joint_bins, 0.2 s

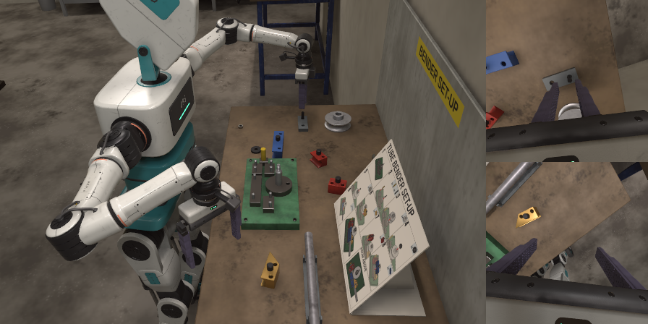R joints 104 86 -84 122 -79 106 -103, 330 -389 208, 0 0 -100, -63 -78 0, 128. L joints 108 73 -117 79 -83 82 2, 455 530 97, 0 0 -100, 4 100 0, 36. Torso joints 405. Base. Camera 602 -1100 1038, -20 77 -60, 98 21 -6

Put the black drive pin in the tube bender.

128 128 128 128 128 128 128 255 123 126 127 121 129 122 130 71 128 128 128 128
